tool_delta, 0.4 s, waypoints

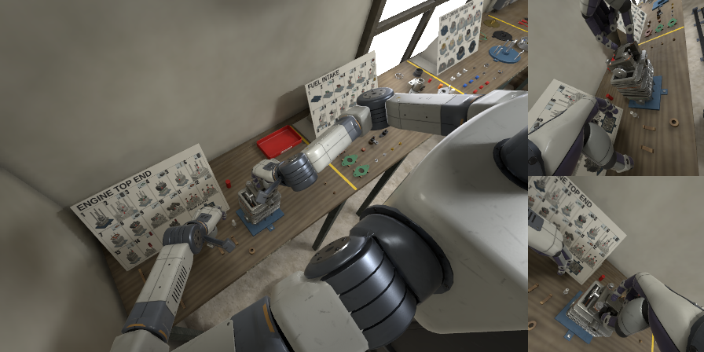R -2 701 405, 0 100 1, -67 -1 74, 15, tips 23 25 125, 21 67 125, 7 44 74, -10 40 66, -21 39 60. L -152 780 296, 0 100 0, -22 0 -98, 81, tips 15 2 124, 24 -95 125, 6 -95 125, -10 -40 66, -22 -39 59. Base. Camera 950, 0 84 54, 100 0 0

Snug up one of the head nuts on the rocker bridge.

R485500499500500445501t501500500i500500500m500500500r500500499l500500500 L500500500500500500501t500500500m500500500r500500499l501501500 B500500500
